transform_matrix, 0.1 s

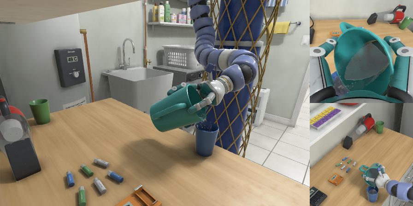R 766 230 149, 87 -32 -37, -45 -82 -35, 116, tips 0 -64 147, 57 33 147, -61 30 147. Camera 1182 529 362, -65 -67 -36, -72 70 1
matrix: 0.193 -0.451 0.871 0.766 -0.470 -0.822 -0.322 0.230 0.861 -0.348 -0.371 0.149; gripper: 0.116; thumb: 0.000 -0.064 0.147; index: 0.057 0.033 0.147; middle: -0.061 0.030 0.147

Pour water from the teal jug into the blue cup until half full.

matrix: 0.254 -0.482 0.839 0.768 -0.610 -0.753 -0.247 0.226 0.751 -0.448 -0.485 0.147; gripper: 0.101; thumb: 0.000 -0.041 0.147; index: 0.020 0.011 0.142; middle: -0.019 0.011 0.142
